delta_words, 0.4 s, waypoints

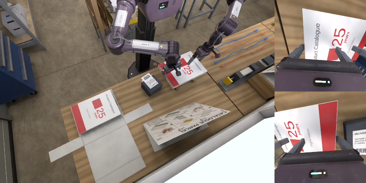R 252 770 496, 26 96 13, -86 29 -42, 110. L 429 769 585, -26 96 -12, -86 -28 -44, 110. Base. Camera 908, 0 91 41, 100 -1 0

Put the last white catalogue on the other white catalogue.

R right 13 up 10 away 7 tipaway 1 tipright 3 L left 14 up 9 near 6 tipnear 2 tipleft 3
